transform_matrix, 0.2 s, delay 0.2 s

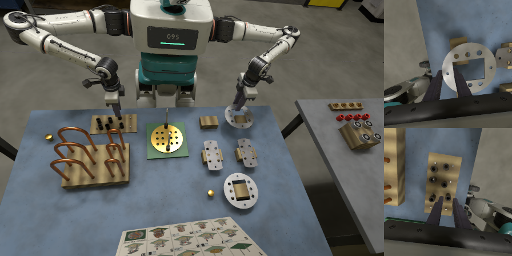R 305 -245 70, 0 0 -100, -100 -4 0, 27. L 290 335 99, 0 0 -100, 100 4 0, 32. Base. Camera 898 -77 872, -52 18 -84, 11 98 15
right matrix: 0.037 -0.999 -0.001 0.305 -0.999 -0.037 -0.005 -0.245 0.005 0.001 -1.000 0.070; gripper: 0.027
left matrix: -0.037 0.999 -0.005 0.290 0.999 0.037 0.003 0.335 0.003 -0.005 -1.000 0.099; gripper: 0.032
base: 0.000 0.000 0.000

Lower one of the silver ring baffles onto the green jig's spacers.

right matrix: 0.037 -0.999 -0.001 0.306 -0.999 -0.037 -0.003 -0.244 0.003 0.001 -1.000 0.070
left matrix: -0.036 0.999 0.001 0.316 0.999 0.036 -0.004 0.244 -0.004 0.000 -1.000 0.139; gripper: 0.020
